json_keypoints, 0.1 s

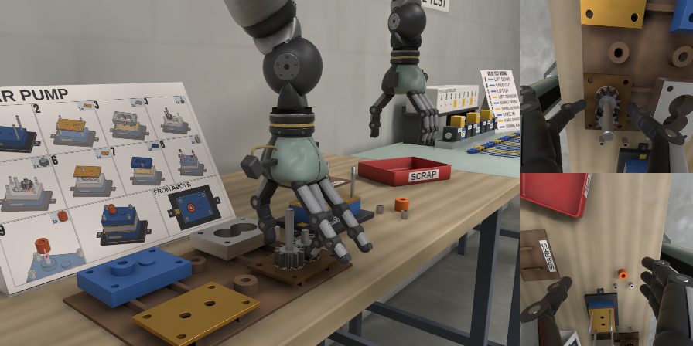R 412 -233 152, 0 1 -100, -100 1 0, 103, tips 0 -61 145, 23 59 147, 0 59 147, -23 59 147. L 343 248 58, 0 1 -100, 100 -3 0, 58, tips 0 39 145, 23 -101 131, 0 -37 147, -23 -103 129. Base. Camera -32 738 287, 65 -73 -21, -75 -66 -1
{"right": {"points": [412.3, -233.7, 271.7, 473.7, -233.7, 151.7, 350.9, -232.4, 151.7], "thumb": [0.0, -61.2, 144.9], "index": [23.0, 59.2, 146.7], "middle": [0.0, 59.2, 146.8], "ring": [-23.0, 59.4, 146.8]}, "left": {"points": [343.3, 247.7, 178.0, 382.1, 247.3, 57.9, 304.0, 249.3, 58.1], "thumb": [0.0, 38.9, 145.0], "index": [23.0, -100.6, 131.0], "middle": [0.0, -36.9, 146.7], "ring": [-23.0, -102.8, 129.0]}, "base": [0.0, 0.0, 0.000]}

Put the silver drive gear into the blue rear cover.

{"right": {"points": [412.2, -234.8, 265.9, 473.9, -235.2, 145.9, 350.4, -233.8, 145.9], "thumb": [0.0, -61.7, 144.8], "index": [23.0, 59.0, 146.7], "middle": [0.0, 59.1, 146.7], "ring": [-23.0, 59.2, 146.7]}, "left": {"points": [343.5, 247.3, 169.3, 382.5, 246.7, 49.3, 304.5, 248.7, 49.3], "thumb": [0.0, 38.8, 145.1], "index": [23.0, -103.5, 128.1], "middle": [0.0, -36.5, 146.6], "ring": [-23.0, -102.2, 129.1]}}
